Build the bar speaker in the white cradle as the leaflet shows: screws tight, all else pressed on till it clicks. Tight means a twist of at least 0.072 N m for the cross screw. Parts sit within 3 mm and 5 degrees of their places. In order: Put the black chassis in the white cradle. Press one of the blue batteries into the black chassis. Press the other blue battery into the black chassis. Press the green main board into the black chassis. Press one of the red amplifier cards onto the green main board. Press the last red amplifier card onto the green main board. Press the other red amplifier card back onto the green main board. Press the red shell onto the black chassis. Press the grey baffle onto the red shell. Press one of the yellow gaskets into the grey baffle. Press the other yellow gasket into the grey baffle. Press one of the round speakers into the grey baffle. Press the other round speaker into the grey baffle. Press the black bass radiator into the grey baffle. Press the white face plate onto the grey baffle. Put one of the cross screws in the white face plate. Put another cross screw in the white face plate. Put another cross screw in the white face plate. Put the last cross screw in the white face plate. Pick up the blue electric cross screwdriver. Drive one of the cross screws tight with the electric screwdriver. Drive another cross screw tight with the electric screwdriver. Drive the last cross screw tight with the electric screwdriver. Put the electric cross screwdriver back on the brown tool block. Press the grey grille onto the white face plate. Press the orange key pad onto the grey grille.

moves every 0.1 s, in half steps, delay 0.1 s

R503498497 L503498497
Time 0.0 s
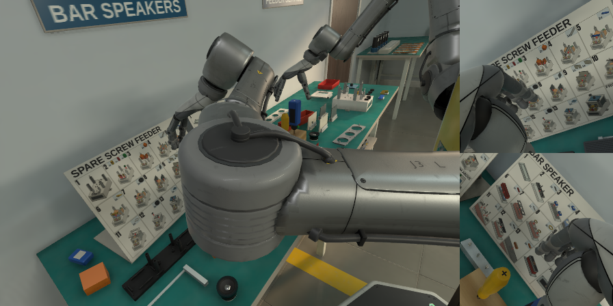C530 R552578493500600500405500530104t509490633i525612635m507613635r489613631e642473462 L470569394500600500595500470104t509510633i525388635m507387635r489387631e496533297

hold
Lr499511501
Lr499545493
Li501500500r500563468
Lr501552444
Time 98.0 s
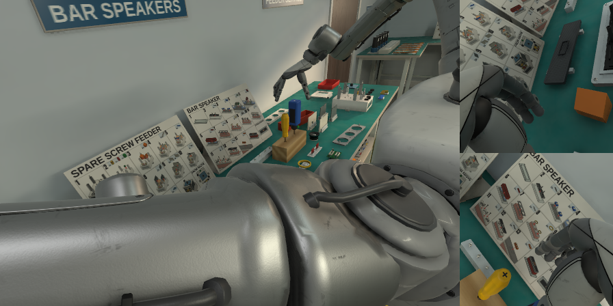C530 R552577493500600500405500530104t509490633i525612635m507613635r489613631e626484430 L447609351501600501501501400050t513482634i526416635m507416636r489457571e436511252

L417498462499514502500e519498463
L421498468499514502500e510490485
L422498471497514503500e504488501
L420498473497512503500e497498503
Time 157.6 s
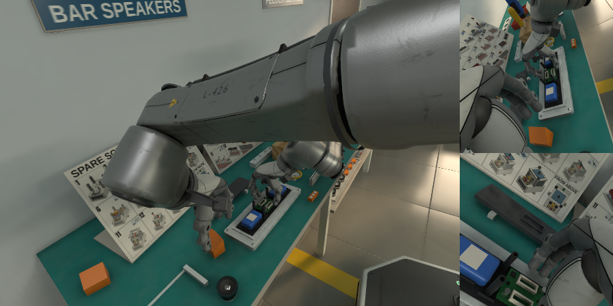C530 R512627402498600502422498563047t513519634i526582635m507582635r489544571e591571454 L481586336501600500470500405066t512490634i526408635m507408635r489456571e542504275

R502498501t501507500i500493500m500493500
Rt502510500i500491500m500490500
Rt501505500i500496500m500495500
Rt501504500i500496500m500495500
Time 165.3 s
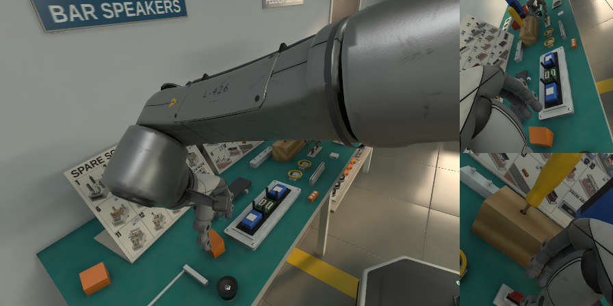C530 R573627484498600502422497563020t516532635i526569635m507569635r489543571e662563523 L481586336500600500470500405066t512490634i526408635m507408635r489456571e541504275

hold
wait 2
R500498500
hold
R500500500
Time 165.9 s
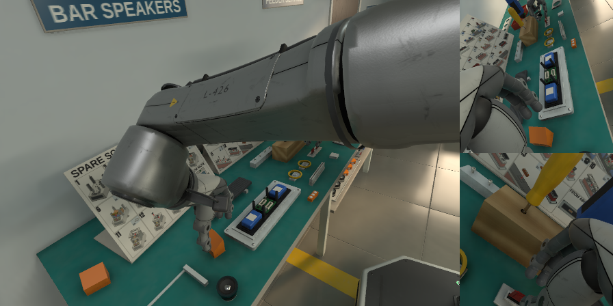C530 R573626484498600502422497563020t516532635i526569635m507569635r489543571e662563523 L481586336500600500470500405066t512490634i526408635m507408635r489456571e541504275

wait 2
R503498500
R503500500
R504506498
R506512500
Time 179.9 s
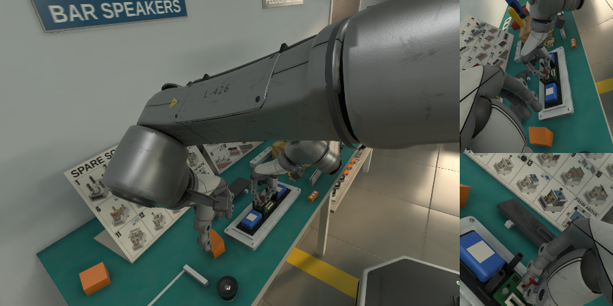C530 R509629403491600499409492540000t518544633i526559635m506558634r489547560e594571463 L481586335500600500470500405066t512490634i526408635m507408635r489456571e541504275

Rt494520492
R503512500t493519492m500491496
Rt493518492
Rt493518492
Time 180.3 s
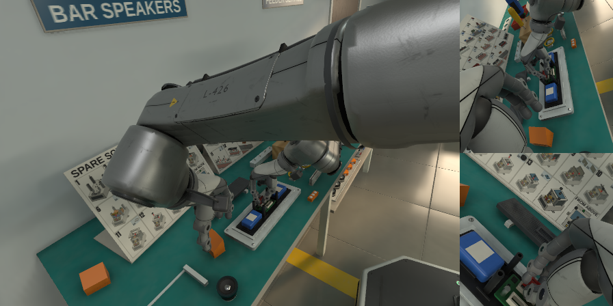C530 R509629403491600499409493540000t518545633i526560636m507560635r489547560e594571463 L481586336500600500470500405066t512490634i526408635m507408635r489456571e541504275

Rt493518493
Rt493517493
Rt493517493
Rt492518493
Rt492518493
Rt492517493
R506508500t492517493i497489496
R506504500t492517493
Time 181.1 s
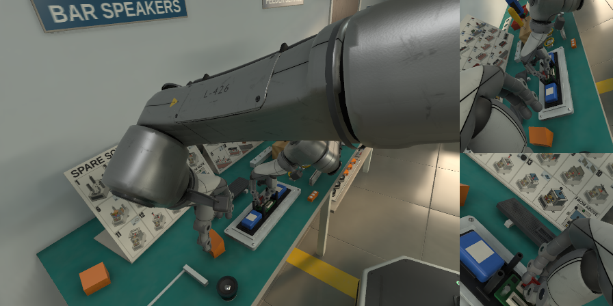C530 R509629403491600499409493540000t518545633i526560636m507560635r489547560e594571463 L481586336500600500470500405066t512490634i526408635m507408635r489456571e541504275

R504500498t492517493
R504498498t492517493
R506496500t492517493
R504496501t492517493
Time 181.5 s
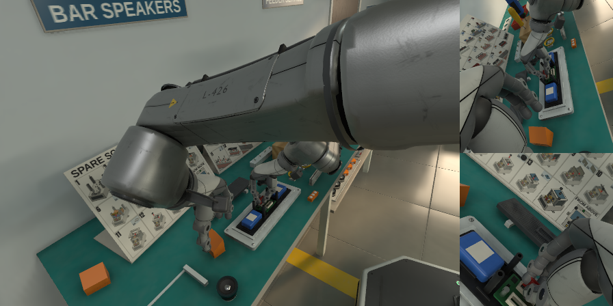C530 R509629403492600499409493540000t518545633i526560636m507559635r489547560e594571463 L481586335500600500470500405066t512490634i526408635m507408635r489456571e542504275

Rt493515494i498491496m500492496
Rt494512495i499492497m500494497
Rt494512495
R503498500t494512496i498493498m499494498
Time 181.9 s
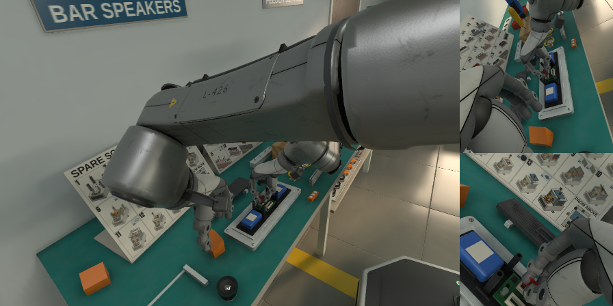C530 R509629403492600499409493540000t518544633i527560635m507559635r489547560e594571463 L481586335500600500470500405066t512490634i526408635m507408635r489456571e542504275

Rt494513496
Rt494513495
Rt494513495
Rt494513495m500494497
R503498500t494512495
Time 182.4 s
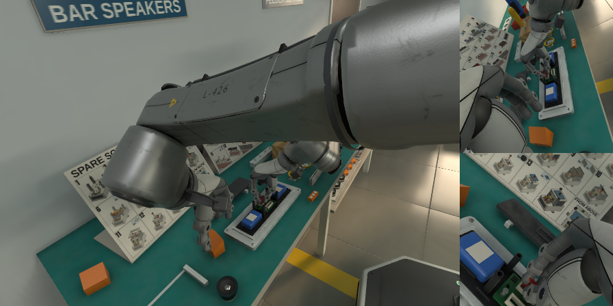C530 R509628403492600499409493540000t518544634i526560636m507559635r489547560e594571463 L481586336500600500470500405066t512490634i526408635m507408635r489456571e542504275

R503496500t494512495
R503494500t494513495
R504494501t494513495
Rt494513495
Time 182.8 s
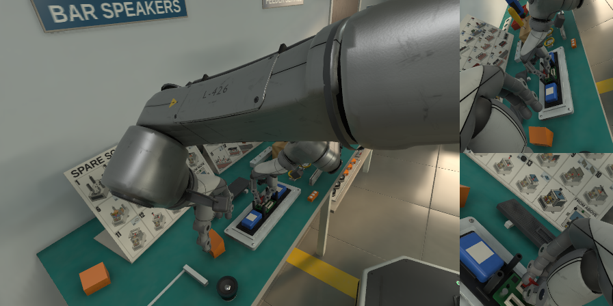C530 R510628403492600499409493540000t517544634i526560636m507559635r489547560e594571463 L481586336501600500470500405066t512490634i526408635m507408635r489456571e542504275

Rt494513495
R503498500t494513495
Rt494513495
Rt494513495
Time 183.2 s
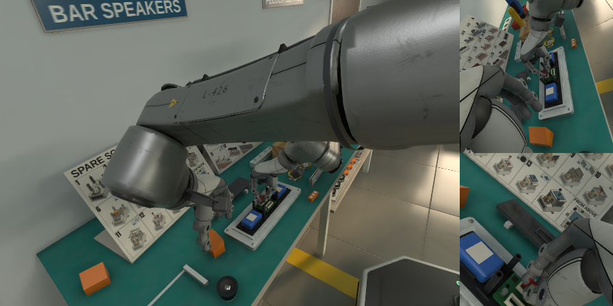C530 R510628403492600499409493540000t517544634i526560636m507559635r489547560e594571463 L481586336500600500470500405066t512490634i526408635m507408635r489456571e542504275

Rt494513495
Rt494513495i498493497
R503494500t494513495
R503490500503500500500t494513495
R502490501t494513495
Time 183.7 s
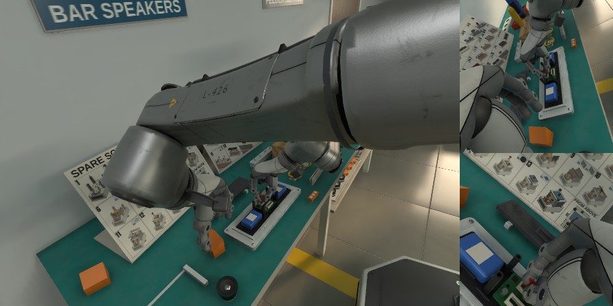C530 R510627403492600500409493540000t517544634i526560635m507559635r489547560e593571463 L481586336500600500470500405066t512490634i526408635m507408635r489456571e542504275

R502490501t494513495
Rt494513495
R503496500t494513495
Rt494513495
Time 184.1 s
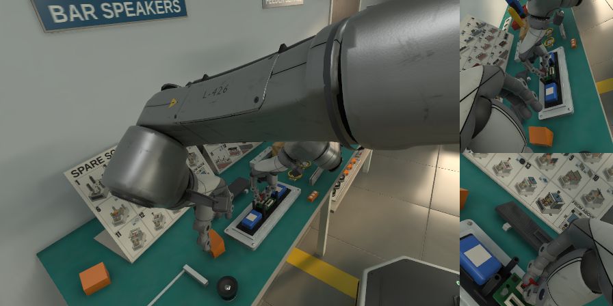C530 R510626403492600500409493540000t517544634i526560635m507559635r489547560e593570463 L481586336500600500470500405066t512490634i526408635m507408635r489456571e542504275

Rt494513495
Rt494513495
R502498501502500501500t494513495
R502498501503500500500t494513495
R503500500503500500500t494513495
Rt494513495
R503498500502500501500t494513495
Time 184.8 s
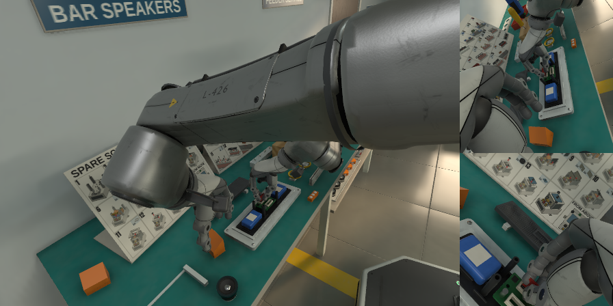C530 R509626403492600502409492540000t517544634i526560635m507559635r489547560e593570462 L481586336500600500470500405066t512490634i526408635m507408635r489456571e542504275

R503498500t494513495
R503502500502500501500t494513495
R503504500t494513495
R503504500t494513495
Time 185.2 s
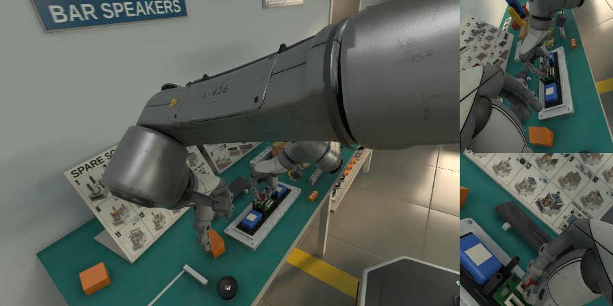C530 R509627403491600503409491540000t517544634i526560635m507559635r489547560e593570462 L481586336500600500470500405066t512490634i526408635m507408635r489456571e542504275

R503504500t494513495e495496493
R503504500t494513495
R502504501t494513495
Rt494513495
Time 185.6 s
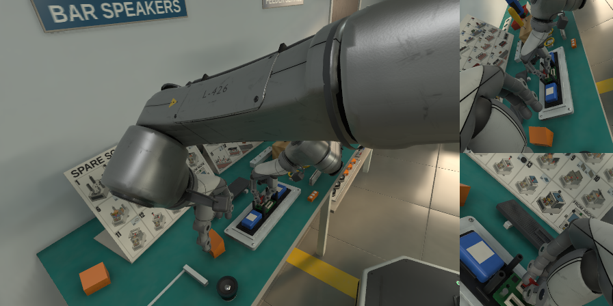C530 R509628403491600503409491540000t517544634i526560635m507559635r489547560e593570462 L481586336500600500470500405066t512490634i526408635m507408635r489456571e541504275

Rt494513495
Rt494513495
Rt494513495
Rt494513495
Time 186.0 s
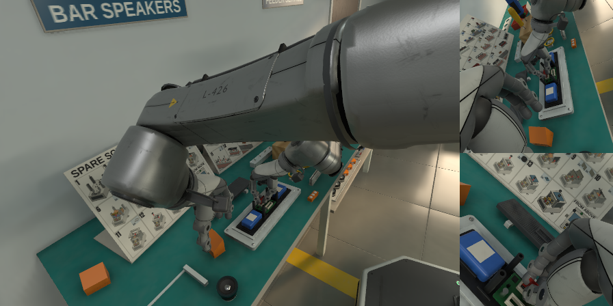C530 R509629403491600503409491540000t517544634i526560635m507559635r489547560e593570462 L481586336500600500470500405066t512490634i526408635m507408635r489456571e541504275

R504500501t494513495
R504502501t494513495
R506502500t494514495i499492497m499494497
R504504498t494516494i498491496m499492496
R504504498t495518493i498490496m499491496
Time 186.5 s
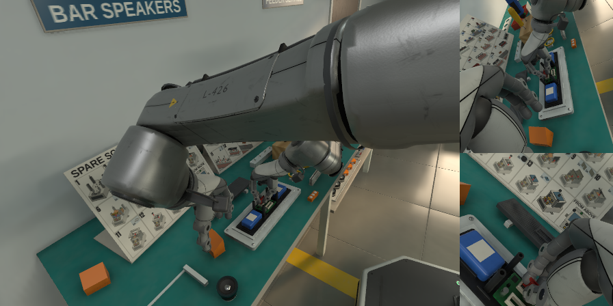C530 R510629403491600503409491540000t518544634i526560635m507559635r489547560e593570462 L481586336500600500470500405066t512490634i526408635m507408635r489456571e541504275

R504506498t495519492
Rt495518492
R505508497t495518492m499490495
Rt494517493
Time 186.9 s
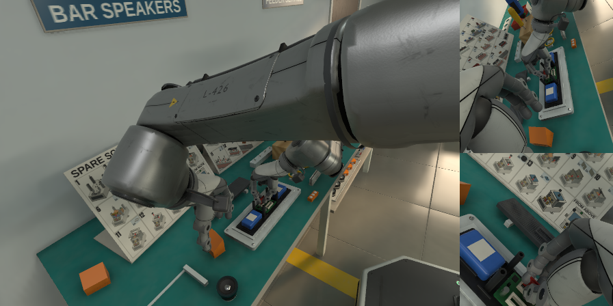C530 R510629403491600503409490540000t518545633i526560635m507559635r489547560e593571461 L481586336500600500470500405066t512490634i526408635m507408635r489456571e541504275

Rt494517493
Rt494517493i497489496
Rt494517493
Rt494517493
Rt494517493
R506506500t494521491i497487495m499488494
R503500500t497530485i496482492m499483491
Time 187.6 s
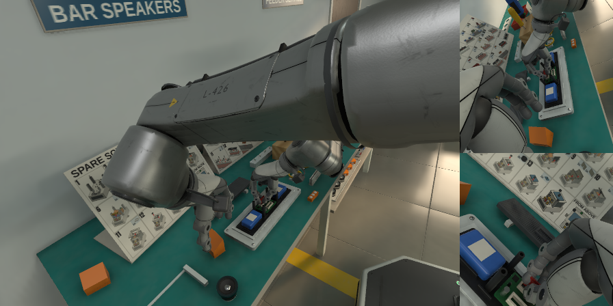C530 R510629403491600503409490540000t518545633i526560635m506559635r489547560e593571462 L481586336500600500470500405066t512490634i526408635m507408635r489456571e541504275

R502496501t497524489i497486494m500487493
R502496501t499508497i499496498m500496498
Rt500500499i499501500m499501500
R503496500t500499500i499502500m499501500
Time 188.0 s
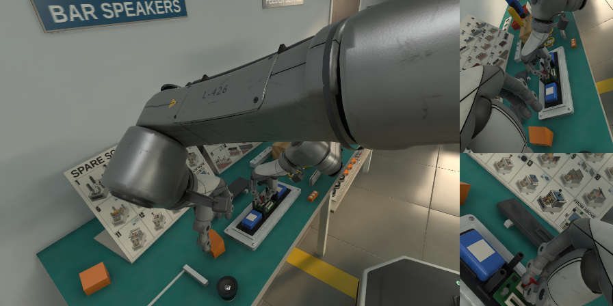C530 R509629403491600503409491540000t517544633i527560635m506560635r489547560e593571462 L481586335501600500470500405066t512490634i526408635m507408635r489456571e542504275

Rm500501500
Ri500501500m500501500
Rt500498500i500503500m500503500
Rt499494500i500505500m500506500r500499503
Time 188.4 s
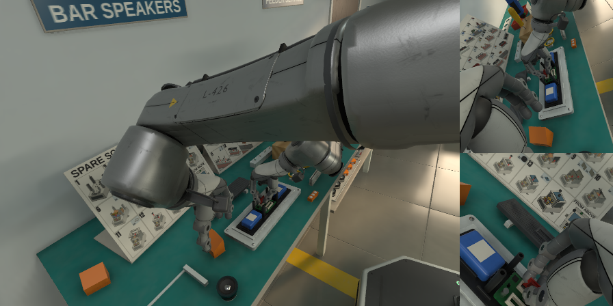C530 R510629403491600503409491540003t517543634i526562635m506562635r489547560e593570462 L481586335500600500470500405066t512490634i526408635m507408635r489456571e542504275

Rt499493500m500505500r500497506
Rm500502500r500497507
Rt499497501r500498507
hold
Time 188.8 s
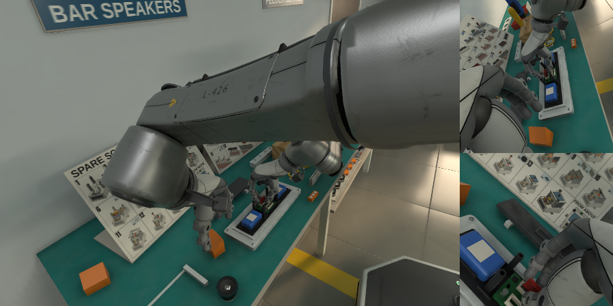C530 R509629403491600503409491540014t516536633i526567635m506567635r489544567e593570462 L481586336500600500470500405066t512490634i526408635m507408635r489456571e542504275

Rt500498501r500500503
Rt500497501
Rr500500501
hold
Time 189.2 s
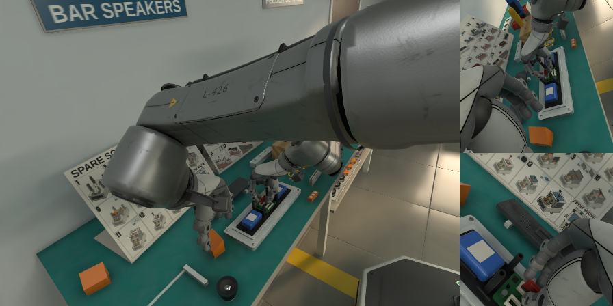C530 R509628403491600503409491540014t516536634i526567635m506566635r489543571e593570462 L481586336500600500470500405066t512490634i526408635m507408635r489456571e541504275

Rt499496500
hold
R502500501500502500500t499496501
R502498501500506500500
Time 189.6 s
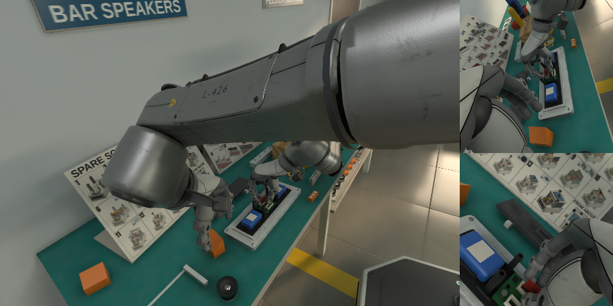C530 R509628403491600503409491540015t516535634i526567635m506566635r489543571e593570461 L481586336500600500470500405066t512490634i526408635m507408635r489456571e541504275

R503498500500506497500
R503500500500506497500
R502500501500506500500t499496501
R502500501500508500500
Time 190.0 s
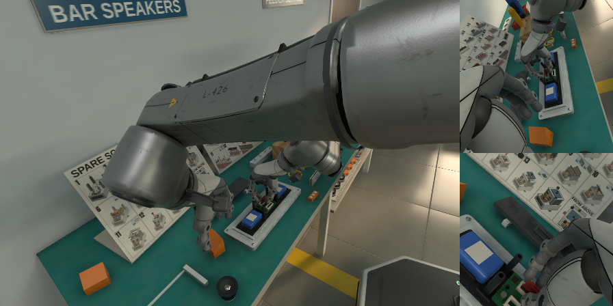C530 R509628403493600503411492545016t516535634i526567635m506566635r489543571e592571460 L481586336500600500470500405066t512490634i526408635m507408635r489456571e541504275

R502500501498508499500
R503500500498506499500
R503500500500506500500
R502500501500508500500t499496500
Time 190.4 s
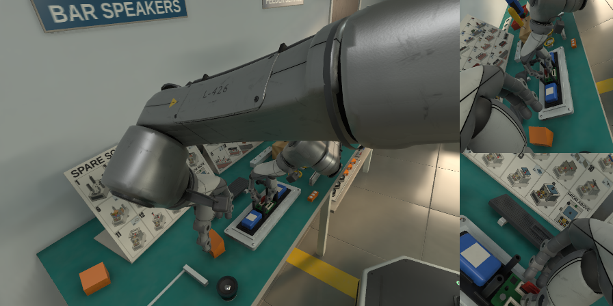C530 R509628404494600503413493549016t516535635i526567635m506566635r489543571e592571458 L481586336500600500470500405066t512490634i526408635m507408635r489456571e541504275

R502500501498508499500
R502500501498506499500
R503500500500506500500t500497500
R503500500500506500500
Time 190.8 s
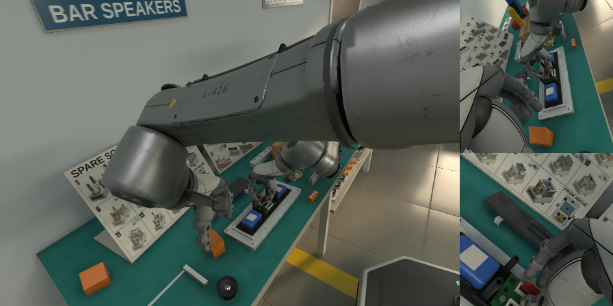C530 R509629404495600503416494553017t516533634i526567635m506566635r489543571e592572457 L481586336501600500470500405066t512490634i526408635m507408635r489456571e541504275

R503498500500506500500t500498501
R500498500498508499500
R502500501498508499500
R502500501500506500500e494494489
